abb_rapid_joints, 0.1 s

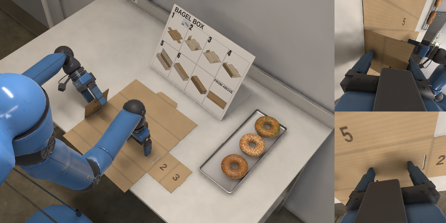R joints -18 11 72 0 -83 18, 477 -90 15, 0 0 -100, -1 -100 0, 94. L joints 12 11 69 48 -93 -15, 483 132 77, -1 -76 -65, -1 -65 76, 93. Torso joints 816. Base. Camera -57 -720 1356, 44 39 -81, 67 -74 0
T_ROB_R: MoveAbsJ [-17.6,11.0,72.3,0.0,-83.2,17.9], vmax, fine, tool0;
T_ROB_R: g_MoveTo 93.9;
T_ROB_L: MoveAbsJ [11.8,11.4,68.9,47.7,-92.9,-15.4], vmax, fine, tool0;
T_ROB_L: g_MoveTo 93.5;
Set_torso [816.4];
Set_base [0.0,0.0,0.0];

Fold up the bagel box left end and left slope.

T_ROB_R: MoveAbsJ [-17.6,11.2,71.1,-0.1,-82.4,18.1], vmax, fine, tool0;
T_ROB_R: g_MoveTo 94.0;
T_ROB_L: MoveAbsJ [10.3,11.1,69.7,45.1,-91.5,-14.0], vmax, fine, tool0;
T_ROB_L: g_MoveTo 93.6;
